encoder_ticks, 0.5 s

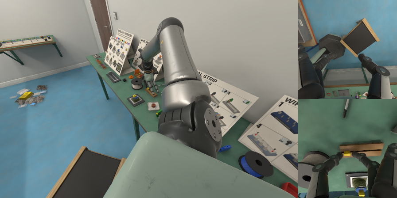R joints -45 126 -16 70 -28 42 -48, 430 -717 33, 0 0 -100, -90 43 0, 23, tips 0 -21 145, 23 100 131, 0 19 146, -23 100 131. L joints 138 30 -123 119 -66 33 -41, 454 149 214, 0 0 -100, 82 -57 0, 57, tips 0 38 145, 23 -102 130, 0 -36 146, -23 -99 133. Torso joints 656. Base. Head -63 43. Camera 92 -76 588, 33 -65 -69, -89 -46 0
1531,3479,1863,2846,1728,2528,1505,23,0,-21,145,23,100,131,0,19,146,-23,100,131,3621,2395,652,3400,1301,2420,1579,57,0,38,145,23,-102,130,0,-36,146,-23,-99,133,656,0,0,2048,1335,2541

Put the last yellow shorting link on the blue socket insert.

1528,3479,1866,2845,1728,2527,1506,10,0,-14,145,23,102,129,0,12,147,-23,103,129,3620,2395,652,3400,1301,2420,1579,57,0,39,144,23,-102,130,0,-36,146,-23,-103,129,656,0,0,2048,1335,2541
